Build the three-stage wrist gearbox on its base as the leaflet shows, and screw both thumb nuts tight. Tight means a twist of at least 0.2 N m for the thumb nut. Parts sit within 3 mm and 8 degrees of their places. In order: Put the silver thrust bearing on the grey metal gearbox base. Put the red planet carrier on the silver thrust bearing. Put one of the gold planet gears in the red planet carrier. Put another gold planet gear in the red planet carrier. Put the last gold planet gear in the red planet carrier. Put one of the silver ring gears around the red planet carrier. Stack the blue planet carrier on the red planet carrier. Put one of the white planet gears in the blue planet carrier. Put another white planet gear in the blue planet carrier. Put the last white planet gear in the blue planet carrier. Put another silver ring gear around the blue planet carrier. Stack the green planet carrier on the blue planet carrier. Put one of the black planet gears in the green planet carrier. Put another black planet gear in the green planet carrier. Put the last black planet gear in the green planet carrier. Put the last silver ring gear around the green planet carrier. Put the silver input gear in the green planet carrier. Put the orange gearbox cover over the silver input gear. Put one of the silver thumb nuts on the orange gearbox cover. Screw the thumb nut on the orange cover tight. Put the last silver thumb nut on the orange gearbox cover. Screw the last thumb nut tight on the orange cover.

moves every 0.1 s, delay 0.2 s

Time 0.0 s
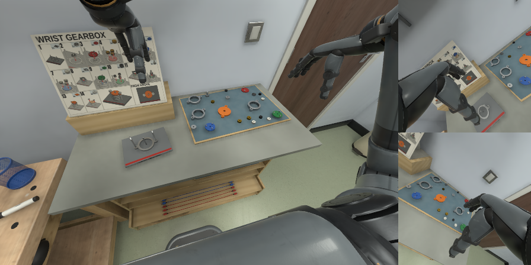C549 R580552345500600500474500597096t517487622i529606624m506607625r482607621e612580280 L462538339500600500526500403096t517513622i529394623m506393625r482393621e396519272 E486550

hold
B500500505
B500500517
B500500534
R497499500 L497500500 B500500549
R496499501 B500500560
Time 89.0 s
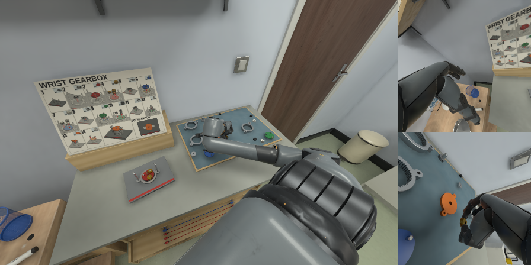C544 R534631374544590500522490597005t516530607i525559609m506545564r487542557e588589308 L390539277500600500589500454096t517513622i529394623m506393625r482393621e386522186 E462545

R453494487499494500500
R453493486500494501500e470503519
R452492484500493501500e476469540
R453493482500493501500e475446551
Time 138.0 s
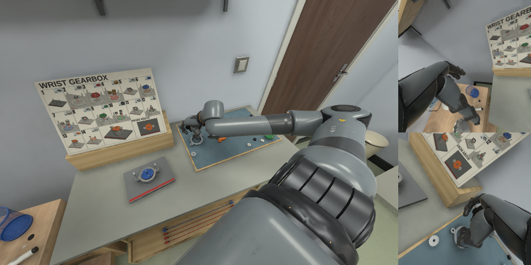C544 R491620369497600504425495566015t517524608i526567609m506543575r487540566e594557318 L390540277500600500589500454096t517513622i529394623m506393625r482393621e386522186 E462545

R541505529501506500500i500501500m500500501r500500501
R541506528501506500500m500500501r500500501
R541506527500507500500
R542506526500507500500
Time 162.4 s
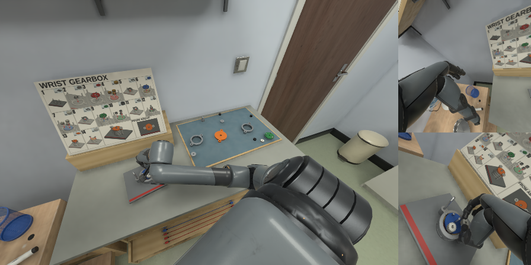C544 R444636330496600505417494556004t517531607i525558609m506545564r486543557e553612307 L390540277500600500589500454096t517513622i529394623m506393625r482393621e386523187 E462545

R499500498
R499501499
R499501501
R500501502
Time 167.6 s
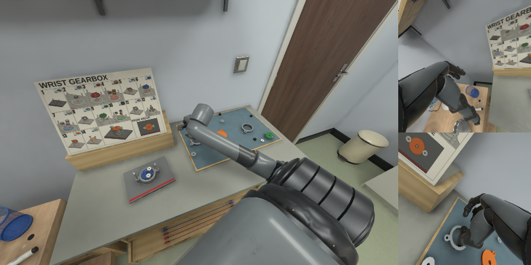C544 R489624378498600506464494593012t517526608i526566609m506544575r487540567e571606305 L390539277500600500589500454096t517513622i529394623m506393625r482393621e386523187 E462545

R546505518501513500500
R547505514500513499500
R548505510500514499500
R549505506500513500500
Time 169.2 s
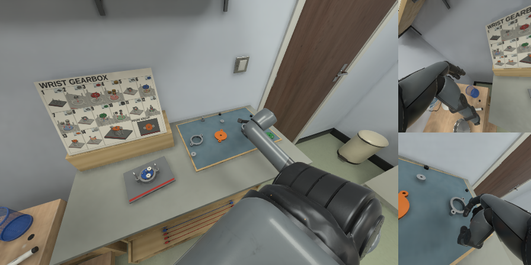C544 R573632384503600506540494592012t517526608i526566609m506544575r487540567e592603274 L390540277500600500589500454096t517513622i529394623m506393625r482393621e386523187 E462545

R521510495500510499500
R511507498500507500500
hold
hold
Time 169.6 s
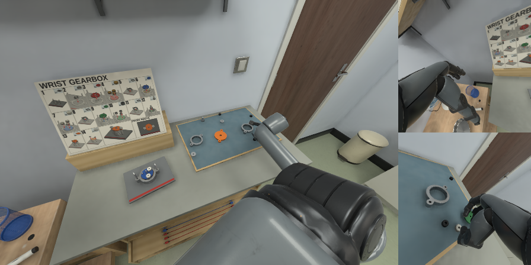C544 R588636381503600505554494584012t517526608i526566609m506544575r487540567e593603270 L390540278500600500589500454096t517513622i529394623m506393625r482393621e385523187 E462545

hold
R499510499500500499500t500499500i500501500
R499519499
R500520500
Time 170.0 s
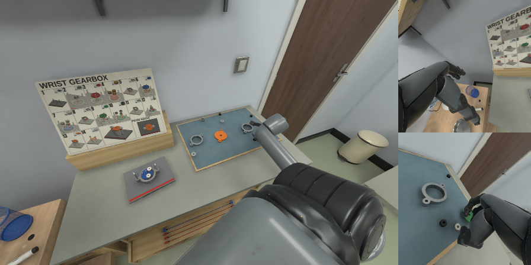C544 R589637381503600505556494583012t517526608i526566609m506544575r487540567e592603269 L390540277500600500589500454096t517513622i529394623m506393625r482393621e385523187 E462545

R500517500
R500510499
hold
hold
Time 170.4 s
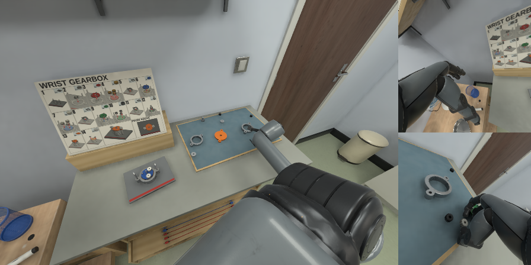C545 R589646381504600505556494583013t517526608i526567609m506544575r487540567e591605268 L390540277500600500589500454096t517513622i529394623m506393625r482393621e386523187 E462545

Rt500505500i499495500
hold
Ri499495500
Ri499494500
R500500500t500501500i499495500
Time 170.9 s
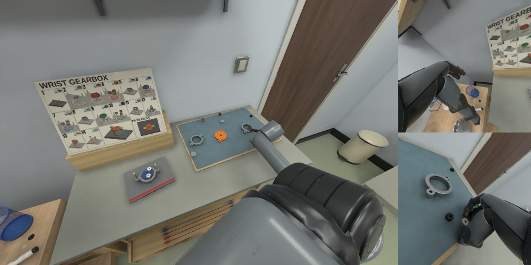C544 R589646381504600505556494583008t517529608i525563609m506544575r487540567e590605268 L390540277500600500589500454096t517513622i529394623m506393625r482393621e386523187 E462545

Rt500498499i500499499
Rt501501498i500497497m500500499r500500499
Rt502506497i500494496m500500497r500500497
Rt502509497i500492496
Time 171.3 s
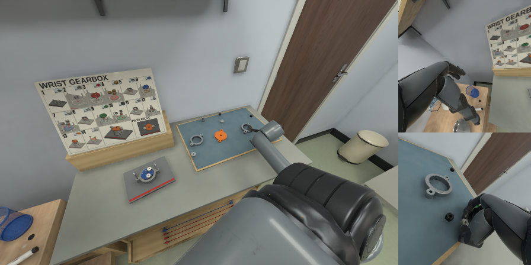C544 R589646381504600505556494583005t517530608i525559610m506544575r487540567e590605268 L390540277500600500589500454096t517513622i529394623m506393625r482393621e386523187 E462545

Rt501508497m500500497r500500497
Rt501510497i499491496m500500497r500500497
Rm500500497r500500497
Rm500500497r500500497
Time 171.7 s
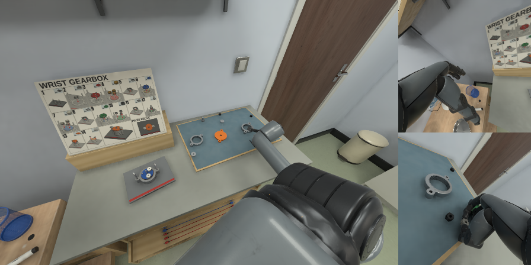C544 R589646381504600505556494583004t517531607i525558608m506544572r487540564e590605268 L390540277500600500589500454096t517513622i529394623m506393625r482393621e386523187 E462545

Rm500500497r500500497
hold
R500496500m500500497r500501498
R499488500500499500500
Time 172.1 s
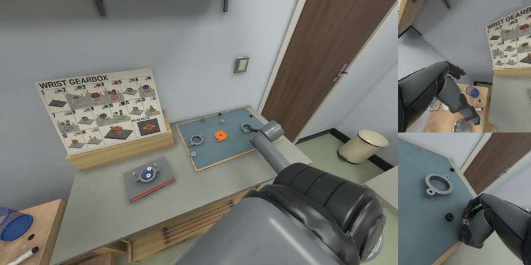C544 R589646381504600505556494583003t516531607i525558609m506544568r487540560e590605268 L390540277500600500589500454096t517513622i529394623m506393625r482393621e386523187 E462545

R493482500500497500500
R482480500500495500500m500501498r500501499
R469482501500493500500e503497506
R458486501500493500500e500500510
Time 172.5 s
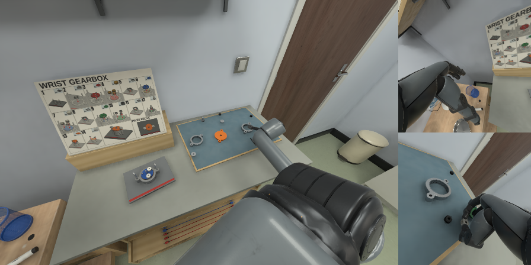C544 R587641381504600505554494584003t516531607i525558609m506544565r487541558e591605268 L390540277500600500589500454096t517513622i529394623m506393625r482393621e385523187 E462545

R452490501500493500500i499490495r500501499e496504512
R450492501500492500500
R450494501500492500500
R451495501500492500500
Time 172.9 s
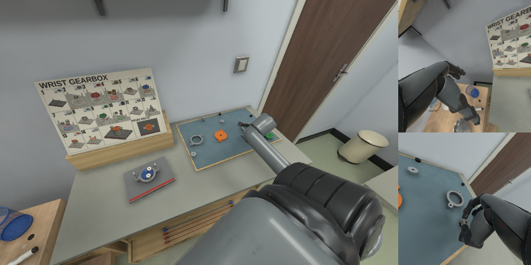C544 R570635381504600506545493589004t516531607i525558609m506545564r487542557e591605272 L390539277500600500589500454096t517513622i529394623m506393625r482393621e385523187 E462545

R451494501500492500500
R450494500499492501500
R450494499499491501500e489503521
R450494497500491500500e489502520
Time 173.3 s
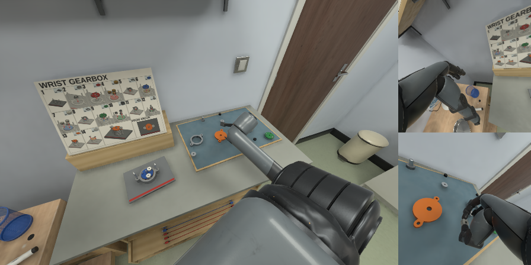C544 R549632381504600507534493594004t516531607i525558609m506545564r486543557e586607279 L390539277500600500589500454096t517513622i529394623m506393625r482393621e386523187 E462545

R451494494500491500500
R451494492500491501500
R452494490500491501500
R452494488500491500500
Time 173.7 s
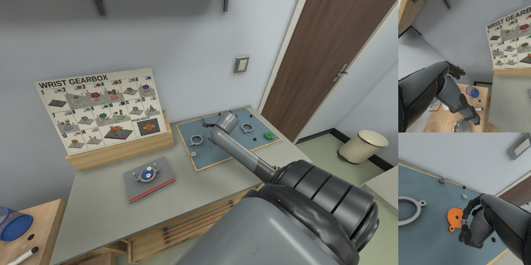C544 R527630379503600507521493598004t516531607i525558609m506545564r486543557e580609288 L390540277500600500589500454096t517513622i529394623m506393625r482393621e386523187 E462545

R453494485500491500500
R453494482500491500500e482503514
R454495480499491501500e482502513
R456494478499491501500e480503511
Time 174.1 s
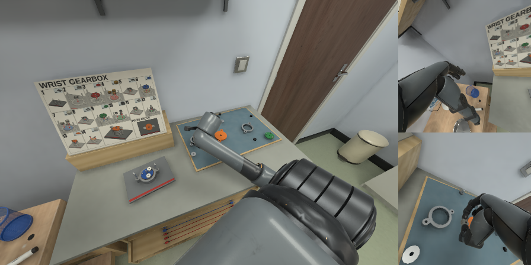C544 R506627374502600507508493599004t516531607i525558609m506545564r486543557e572612295 L390540277500600500589500454096t517513622i529394623m506393625r482393621e386523187 E462545

R457494476500491500500e479505509
R458495474500491500500e478505508
R459495472500491500500e478504507
R460494470499491501500e477504506
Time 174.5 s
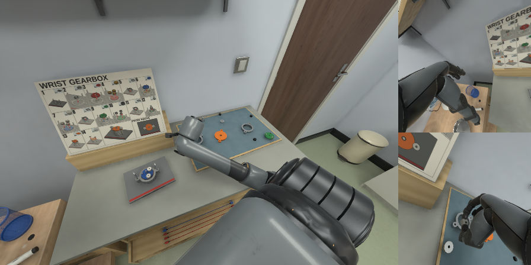C544 R486625364501600507494493600004t516531607i525558609m506545564r486543557e563613300 L390540277500600500589500454096t517513622i529394623m506393625r482393621e385523187 E462545

R461494469499491501500
R462495469500491500500
R462495469500492500500
R462494468499492500500
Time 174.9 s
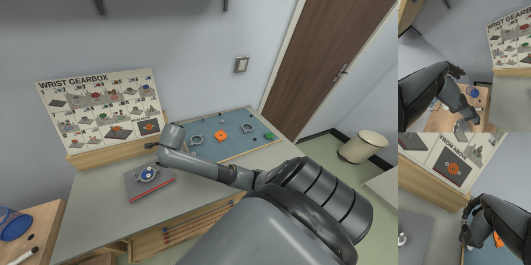C544 R468622350500600507480493598004t516531607i525558609m506545564r486543557e553615302 L390540277500600500589500454096t517513622i529394623m506393625r482393621e386523187 E462545

R462495468499492500500
R462497469500492500500e471499502
R465501471500493501500e475498501
R470506475499493501500
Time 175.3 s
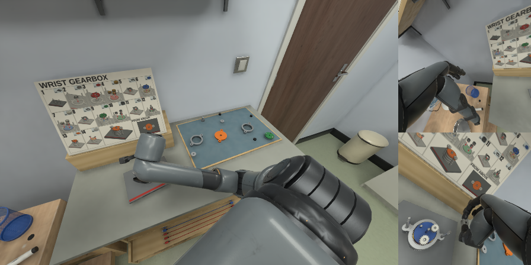C544 R451620336500600507469493595004t516531607i525558609m506545564r486543557e539616303 L390539277500600500589500454096t517513622i529394623m506393625r482393621e386523187 E462545

R479513482499494500500
R489519491500495500500
R497523497500496501500
R500522500
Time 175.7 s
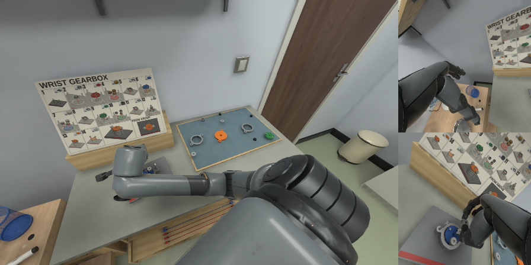C544 R439623325499600507459493591004t516531607i525558609m506545564r486543557e531615302 L390540278500600500589500454096t517513622i529394623m506393625r482393621e386523187 E462545

R501516500
hold
hold
R500500500
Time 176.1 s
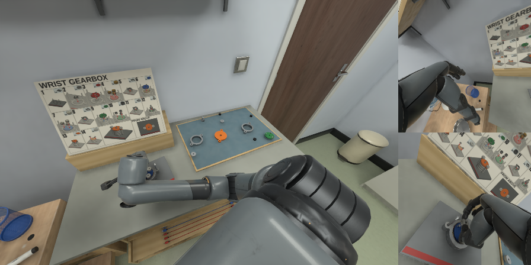C544 R437632324498600507456493590004t516531607i525558609m506545564r486543557e534617301 L390539277500600500589500454096t517513622i529394623m506393625r482393621e385523187 E462545

R500500500
R500501500
R500503500
R500505500
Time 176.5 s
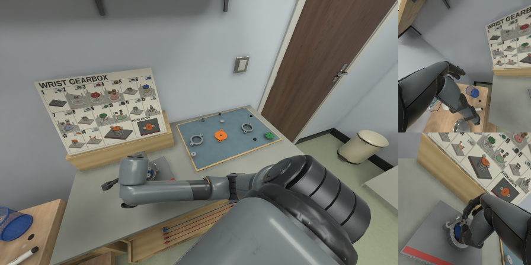C544 R438632324498600507456493590004t516531607i525558609m506545564r486543557e535617301 L390540277500600500589500454096t517513622i529394623m506393625r482393621e386523187 E462545

R499506500
R499505500
R500504500
R501503500
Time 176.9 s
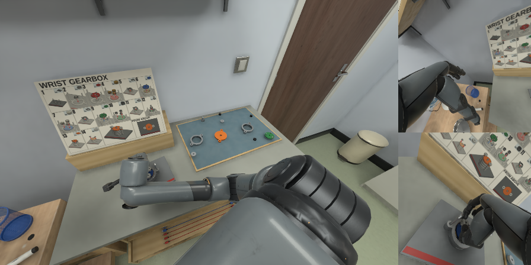C544 R437634324498600507456493590004t516531607i525558609m506545564r486543557e535617300 L390540277500600500589500454096t517513622i529394623m506393625r482393621e386523187 E462545

R500503500
R500503500
R500503499
R500502500
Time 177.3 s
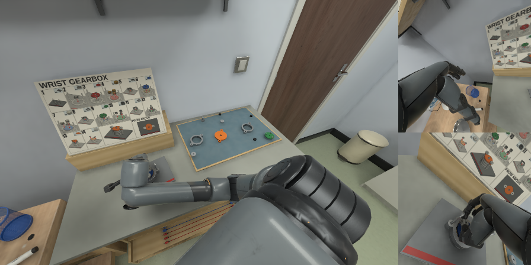C544 R437636324498600507456493590004t516531607i525558609m506545564r486543557e535617300 L390540277500600500589500454096t517513622i529394623m506393625r482393621e386523187 E462545

R500501500
hold
hold
hold
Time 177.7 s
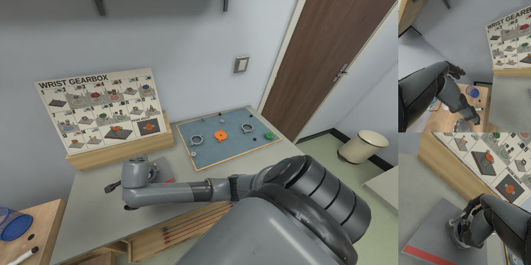C544 R437637324498600507456493590004t516531607i525558609m506545564r486543557e536617300 L390540277500600500589500454096t517513622i529394623m506393625r482393621e386523187 E462545

R500500499
R500500497
R501500496
R501499496
R502500497
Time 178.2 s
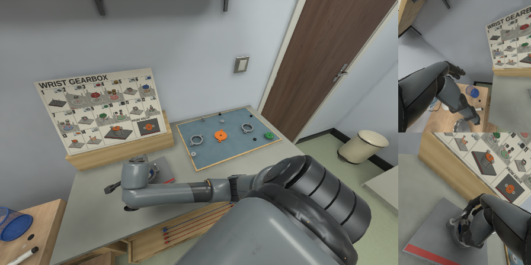C544 R437637324498600507456493590004t516531607i525558609m506545564r486543557e536617299 L390540277500600500589500454096t517513622i529394623m506393625r482393621e386523187 E462545

R502500497
R502500497
R503500497t504509496i499490493
R503500497e503499502
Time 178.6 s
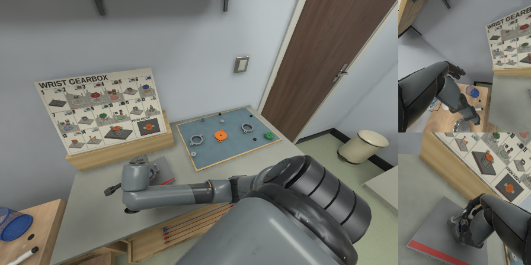C544 R438637322498600507456493590004t516531607i525558609m506545564r486543557e537618299 L390540277500600500589500454096t517513622i529394623m506393625r482393621e386523187 E462545

R503500497
R502500498
hold
hold
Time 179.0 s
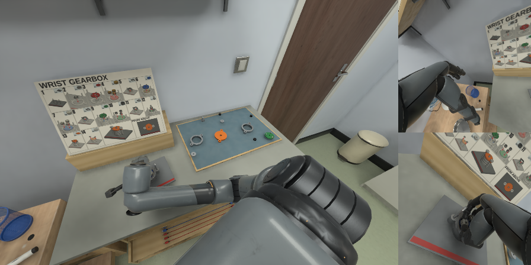C545 R439637321498600507456493590004t517531607i525558609m506545564r486543557e538617299 L390540277500600500589500454096t517513622i529394623m506393625r482393621e386523187 E462545

hold
Rt502509497i499490494
Rt501504499i500495498
Rt500499500i500500501
Ri500501500
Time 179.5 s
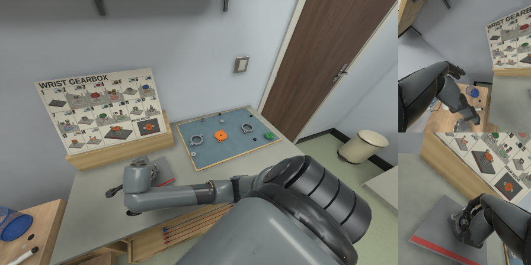C544 R440637321498600507456493590004t517531607i525558609m506545564r486543557e538618299 L390540277500600500589500454096t517513622i529394623m506393625r482393621e386523187 E462545

Rt500498500i500502500
Rt500498500i500503499
Rt500496500i500504500
Rt500496500i500506500m500499504r500499504
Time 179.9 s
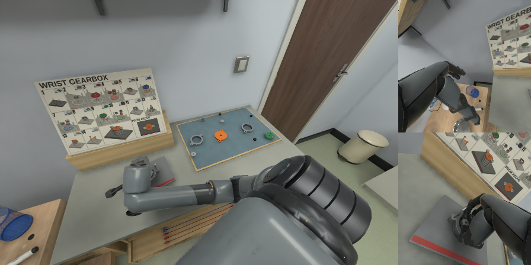C544 R440637321498600507456493590006t517529608i525559610m506545564r486543557e538618299 L390540277500600500589500454096t517513622i529394623m506393625r482393621e386523187 E462545

Rt500499500m500498507r500498506
Rm500498507r500498507
Rm500500506r500499506
R501494500m500501505
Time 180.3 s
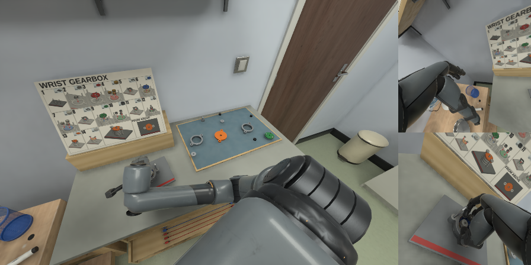C544 R439637321498600507456493590012t517525608i526565610m506544567r487542560e538618299 L390540277500600500589500454096t517513622i529394623m506393625r482393621e386523187 E462545

R501486500r500500503
R500478500m500500502
R499472500
R499473500
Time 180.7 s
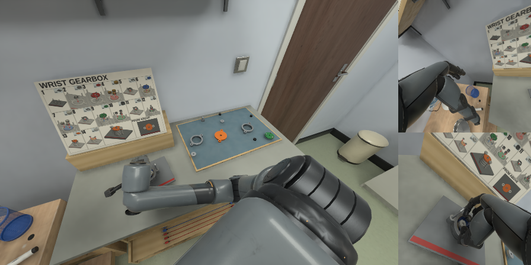C544 R440634321498600507456493590012t517526608i526566610m506544574r487541566e537617299 L390540277500600500589500454096t517513622i529394623m506393625r482393621e386523187 E462545

R500478500
R500486500
hold
hold
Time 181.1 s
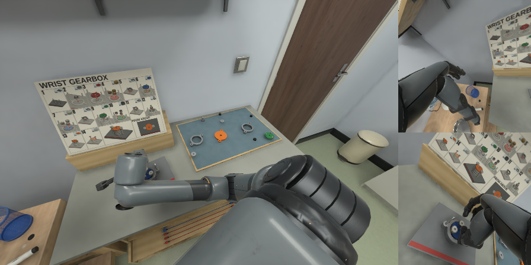C544 R439624321498600507456493590012t517526608i526566610m506544575r487541567e533617300 L390540277500600500589500454096t517513622i529394623m506393625r482393621e386523187 E462545

hold
Rt500500501i500501502m500500501
Rt500493509i501510511m500502514
Rt500481515i502526515m500514534
Rt500468513i503535511m500544546
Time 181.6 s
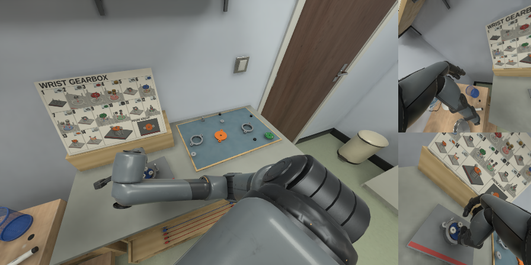C544 R439622321498600507456493590012t517526608i526566610m506544575r487541567e532616301 L390540277500600500589500454096t517513622i529394623m506393625r482393621e386523187 E462545

Rt501471507i503529503m500554535
Rt501479501m500549517
Rm500525502
Rt500495499m500513500
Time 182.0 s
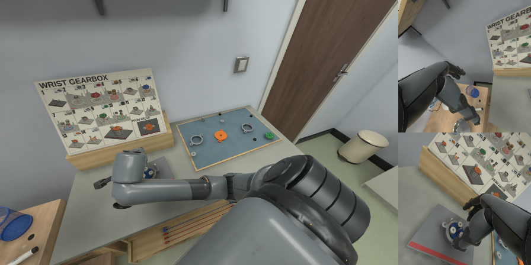C544 R439622321498600507456493590075t517498623i529601625m506579622r487541567e532616301 L390540277500600500589500454096t517513622i529394623m506393625r482393621e386523187 E462545

hold
Rm500503500
hold
R501493501500499500500
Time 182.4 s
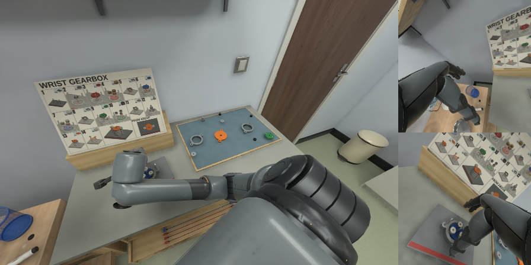C544 R439622321498600507456493590096t517487622i529606623m506606625r487541567e532616301 L390540277500600500589500454096t517513622i529394623m506393625r482393621e386523187 E462545

R503482502500497500500
R508477508500495500500e501494511
R514478515499494499500
R523485523499494499500
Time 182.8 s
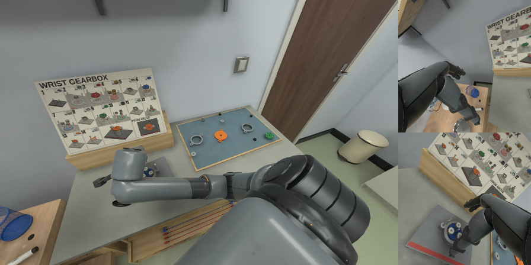C544 R440618321498600507454493589096t517487622i529606623m506607625r487541567e531616301 L390540277500600500589500454096t517513622i529394623m506393625r482393621e386523187 E462545

R531495531500494500500
R534502535500493500500
R535507535500493499500
R535509535500493499500
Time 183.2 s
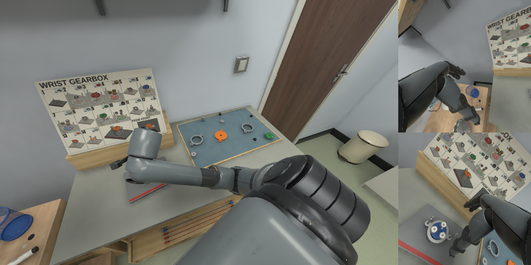C544 R449612331498600506446494584096t517487622i529606623m506607625r487541567e540614306 L390540277500600500589500454096t517513622i529394623m506393625r482393621e386523187 E462545

R535510535499493500500e540493497
R534510535500493500500e537491497
R534510536500494500500
R535510536500494499500
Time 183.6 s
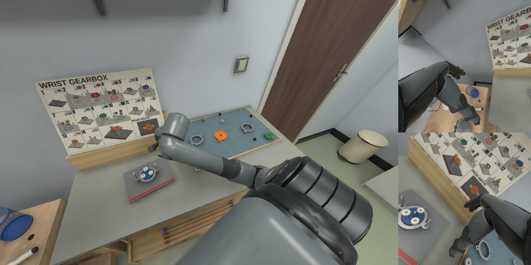C544 R464615347499600504437496578096t517487622i529606623m506607625r487541567e557612305 L390540277500600500589500454096t517513622i529394623m506393625r482393621e386523187 E462545

R535510535500493499500
R534512535500493500500
R534514535500494500500
R531518531500494499500
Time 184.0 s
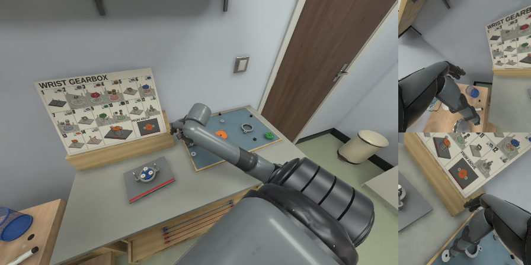C544 R479620363499600504429497570096t517487622i529606624m506607625r487541567e570608304 L390540277500600500589500454096t517513622i529394623m506393625r482393621e386523187 E462545

R526522527500494499500
R519523519500495500500
R510521510500495500500
R503515503
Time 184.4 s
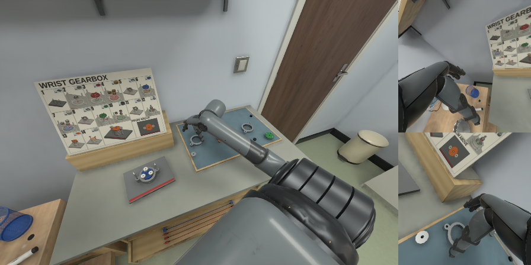C544 R492628377499600503422498563096t517487622i529606624m506607625r487541567e576604303 L390540277500600500589500454096t517513622i529394623m506393625r482393621e385523187 E462545

R501506500500499499500
hold
hold
R499501500t500501500
